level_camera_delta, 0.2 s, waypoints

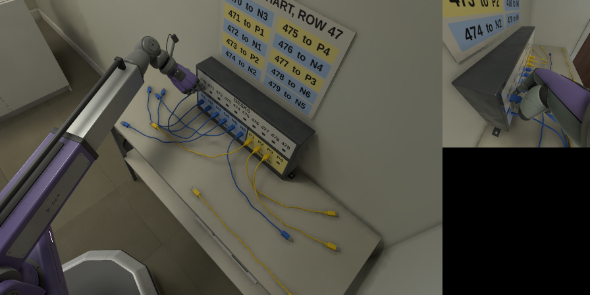R -45 710 769, 41 80 44, 68 5 -73, 0, tips 10 40 120, 17 67 123, 7 33 70, -8 29 65, -17 31 57. Base. Camera 873, 4 82 56, 100 -5 0

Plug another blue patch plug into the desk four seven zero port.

R500500500500499500501t500498499i498501500m500500501r500500499l501500501
